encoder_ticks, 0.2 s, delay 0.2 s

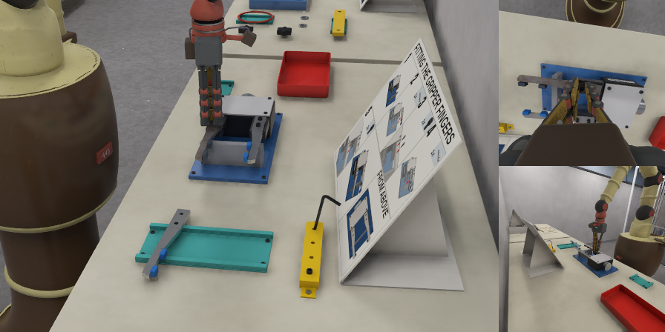R joints -5 2 40 110 0 29 162, 453 39 90, -1 0 -100, -39 92 0, 14. Torso joints 254. Base. Camera 984 -1097 691, -32 80 -50, 93 36 -1
1989,2066,2497,3298,2046,2380,3895,14,254,0,0,2048

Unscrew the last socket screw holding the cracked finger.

1989,2066,2497,3298,2046,2380,3896,7,254,0,0,2048
